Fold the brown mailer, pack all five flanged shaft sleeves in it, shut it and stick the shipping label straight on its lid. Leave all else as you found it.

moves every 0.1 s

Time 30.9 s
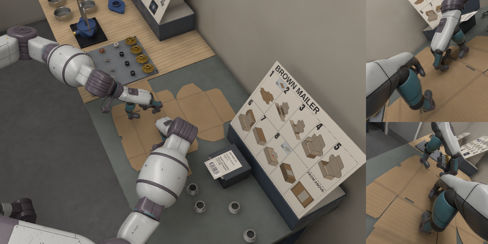C554 R483802442500600502461498592031t524523635i524594636m509555593e452758318 L463790470516599503403516481029t525476634i524407635m508446593e335751532

L502468504499510503500
Rt500499501 L490468505499513504500
Ri500498502 L477479507499514504500e478475515
L469488509499515503500e466478516
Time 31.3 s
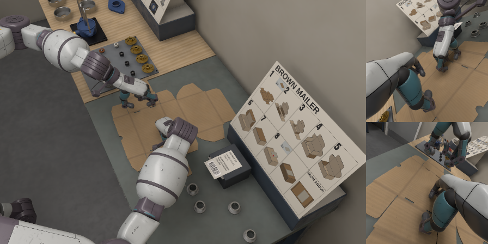C554 R483802442499600502461498592031t524523635i524594637m509555593e452758318 L456778473512599500401512500029t524476634i524407635m508446593e331741537

L465494512499516502500
L463499513499517501500
L462501513499517501500
L461502513499517501500
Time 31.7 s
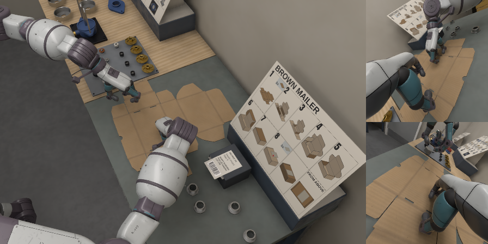C554 R483802442500600502461498592031t524523635i524594637m509555593e452758318 L440777478511599498404511525029t524476634i524407635m508446593e313734543

L464502513499515501500
L478501508499509501500
hold
L501502500499501501500
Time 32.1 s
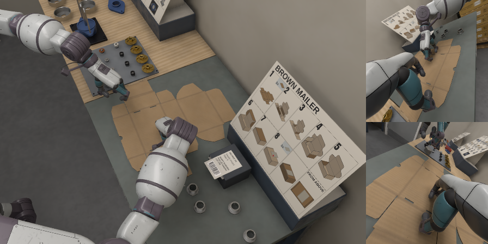C554 R483802442500600502461498592031t524523635i524594637m509555593e452758318 L432777481510599496407511536029t524476634i524407635m508446593e301731545

hold
hold
hold
hold
Ri500498501 L502502500
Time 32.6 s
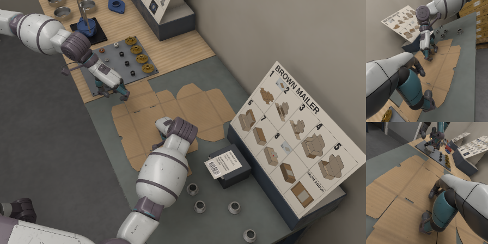C554 R483802442500600502461498592031t524523635i524594637m509555593e452758318 L432777481510599496407511536029t524476634i524407635m508446593e301731545

hold
hold
hold
L501514500
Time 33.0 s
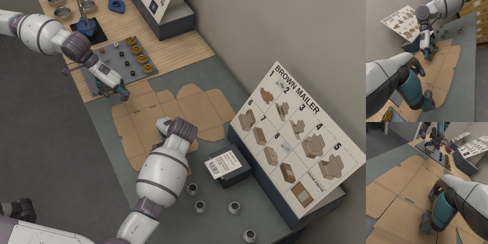C554 R483802442500600502461498592031t524523635i524594637m509555593e452758318 L432778481510599496407511536029t524476634i524407635m508446593e302731545

L501527500e499506499
L501532500
L504526502
L516513507
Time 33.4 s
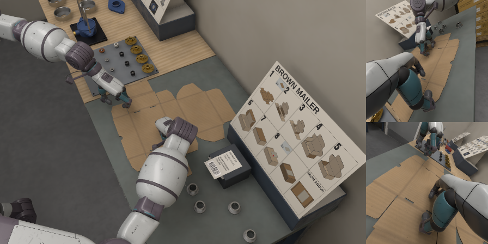C554 R483802442500600502461498592031t524523635i524594637m509555593e452758318 L433790482510599495407511536029t524476634i524407635m508446593e302734544

L530500511
Rt501499500 L536496509
L535499503
L531503495e530505495
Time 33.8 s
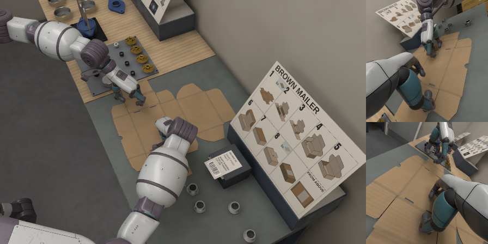C554 R483802442500600502461498592031t524522635i524594636m509555593e452758318 L448789484509599495407511536029t524476634i524407635m508446593e313737542

L526506488501501500500
L521509482501504500500
L516510477500507499500
L509508475500511499500
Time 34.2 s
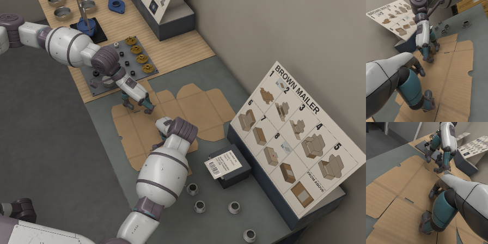C554 R483802442499600502461498592031t524522635i524594636m509555593e452758318 L455792475509599495410511543029t524476634i524407635m508446593e325741539

L503505474500515500500
Rt500500501 L498504475500517500500
L495504477500518500500
L492505479499518500500e508501498
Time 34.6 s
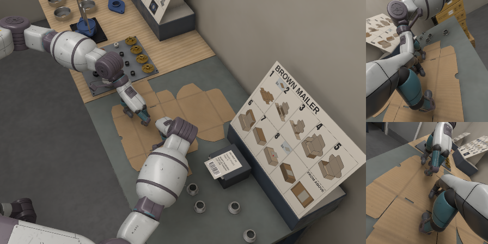C554 R483802442500600502461498592031t524523635i524594637m509555593e452758318 L453794464508599493425511565029t524476634i524407635m508446593e330743537

L490505483499518500500
L492504489500516501500
L494500493500512501500
L498483497500506501500
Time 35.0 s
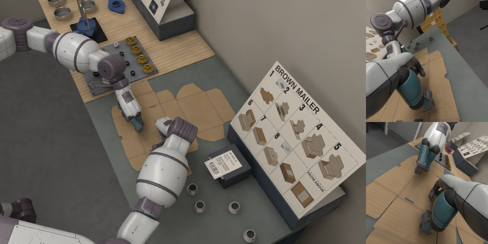C554 R483802442500600502461498592031t524523635i524594637m509555593e452758318 L449794460506599492440510579029t524476634i524407635m508446593e333743536

L500466500
L501463501e503483504
L502471503e503485503
L509478516499500500500e502490502
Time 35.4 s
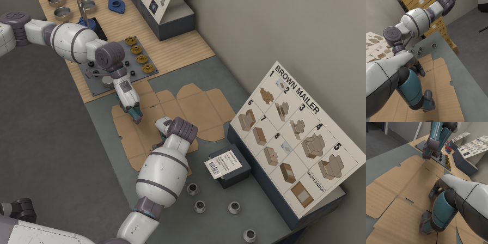C554 R483802442500600502461498592031t524523635i524594637m509555593e452758318 L450779461506599492440510579029t524476634i524407635m508446593e334737537

L517484532498500499500e503494501
L522492541e503498500
L523500545498500499500e506501498
L524503546e508502497
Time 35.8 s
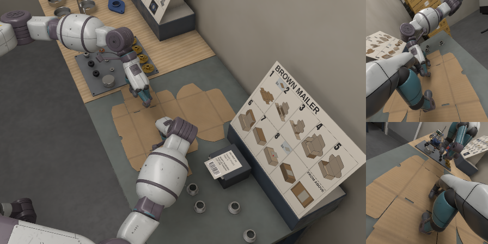C554 R483802442500600502461498592031t524523635i524594637m509555593e452758318 L459776479508599488440514579029t524476634i524407635m508446593e335736537

L524503546499500499500e511501496
L524503546499500499500e514501495
L524505546499500499500e516501494
L522514541499500499500
